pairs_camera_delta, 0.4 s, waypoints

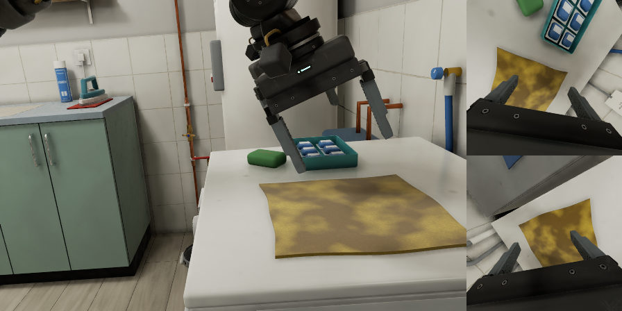R 133 -12 469, 46 86 21, -87 39 30, 100. L 131 -75 675, 45 84 29, 87 -49 6, 100. Camera 266, -7 -96 -28

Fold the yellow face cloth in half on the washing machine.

R: position x=+34 y=+35 z=+24 rotation rx=-3.2 ry=-8.9 rz=-5.5 | L: position x=+36 y=+48 z=-17 rotation rx=+3.2 ry=+10.8 rz=+0.2
